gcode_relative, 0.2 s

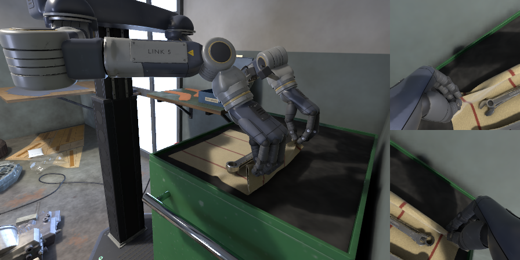R 623 -82 1014, 1 9 -100, 100 0 1, 0, tips 14 40 125, 23 51 126, 4 50 125, -13 47 121, -28 49 109. L 623 133 1014, 2 -9 -100, -100 0 -2, 0, tips 17 -46 121, 21 -59 125, 4 -57 124, -12 -54 121, -27 -56 109. Base. Camera 771 -475 1233, -61 71 -34, 75 66 3

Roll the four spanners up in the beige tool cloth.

T1 G91 G1 X-26.1 Y0.3 Z1.2 A0.0 B-0.1 C0.0 S0.0
T2 G91 G1 X-26.1 Y0.5 Z1.3
